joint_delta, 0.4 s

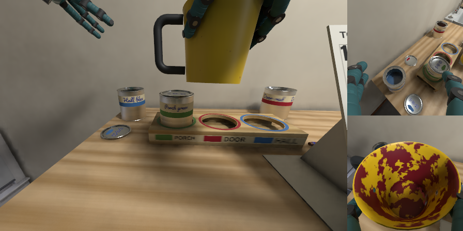R joints 95 44 -60 116 65 -64 142, 459 91 263, 47 58 -66, 75 -66 -5, 112, tips 0 -62 146, 12 71 147, -12 64 146. L joints 20 77 28 106 -88 78 -95, 476 430 314, 72 -33 -61, -42 -91 0, 126, tips 0 75 145, 12 -74 147, -12 -74 147. Torso joints 481. Base. Head 28 22. Camera 190 44 214, 82 44 -37, 47 -88 0

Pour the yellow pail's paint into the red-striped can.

R476437458527465555452485t500533499i500488504m500470501 B500500500
